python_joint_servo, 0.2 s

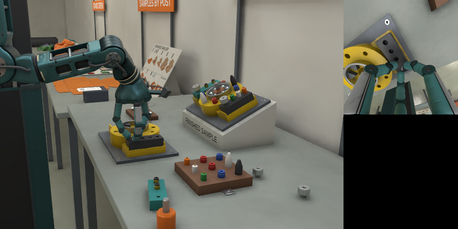R joints -68 -7 110 26 -72 138, 153 304 69, 0 0 -100, 32 -95 0, 18, tips 0 -17 152, 14 8 152, -15 9 152. Torso joints 845. Base. Camera 1052 -132 400, -82 51 -27, 53 85 0
arm.servo_j([-1.188, -0.123, 1.915, 0.455, -1.257, 2.411])
arm.gripper.move(0.018)
arm.move_thumb(0.000, -0.017, 0.152)
arm.move_index(0.014, 0.008, 0.152)
arm.move_middle(-0.015, 0.009, 0.152)
torso.move(0.845)
base.move(0.000, 0.000, 0.000)

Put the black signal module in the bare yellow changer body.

arm.servo_j([-1.187, -0.121, 1.911, 0.453, -1.258, 2.410])
arm.gripper.move(0.019)
arm.move_thumb(0.000, -0.018, 0.153)
arm.move_index(0.015, 0.009, 0.153)
arm.move_middle(-0.016, 0.009, 0.153)
